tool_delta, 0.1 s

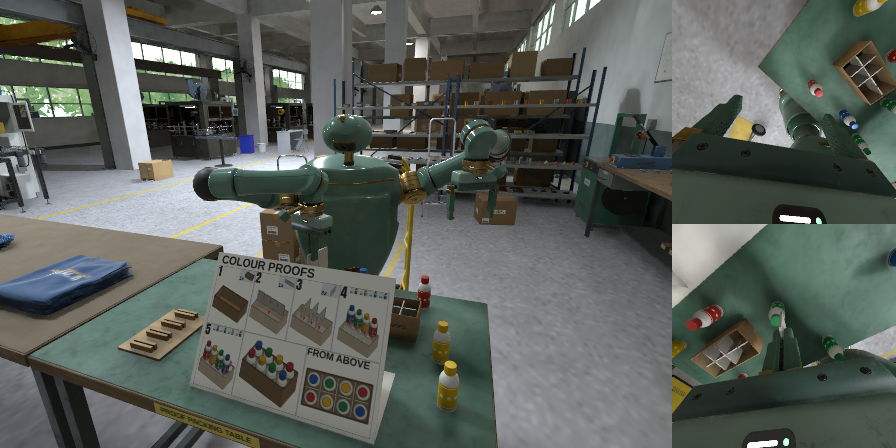R -70 386 901, -1 100 0, -77 -1 64, 2. L 373 285 947, 0 100 0, -99 0 -17, 110. Base. Camera 1432, 0 31 95, 100 1 0

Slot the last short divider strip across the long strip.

R483453503501500487502 L500500500500500500500
